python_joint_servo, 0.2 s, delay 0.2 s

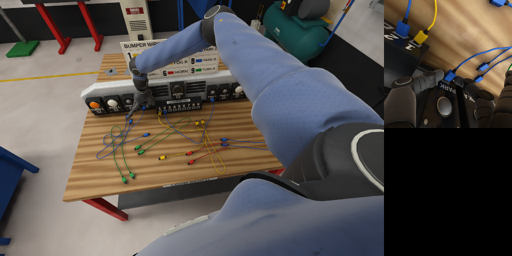R joints 88 24 -122 72 -47 -2 43, 960 -173 937, 24 4 -97, -15 99 1, 74, tips 0 -21 171, 15 126 155, -15 26 179. Torso joints 947. Base. Head -30 53. Camera 124 -43 1755, 52 -31 -80, -51 -86 0
arm.servo_j([1.527, 0.411, -2.126, 1.265, -0.825, -0.043, 0.757])
arm.gripper.move(0.074)
arm.move_thumb(0.000, -0.021, 0.171)
arm.move_index(0.015, 0.126, 0.155)
arm.move_middle(-0.015, 0.026, 0.179)
torso.move(0.947)
base.move(0.000, 0.000, 0.000)
head.move(-0.532, 0.918)

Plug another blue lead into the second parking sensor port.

arm.servo_j([1.527, 0.410, -2.126, 1.262, -0.824, -0.040, 0.754])
arm.gripper.move(0.079)
arm.move_thumb(0.000, -0.026, 0.176)
arm.move_middle(-0.015, 0.022, 0.179)
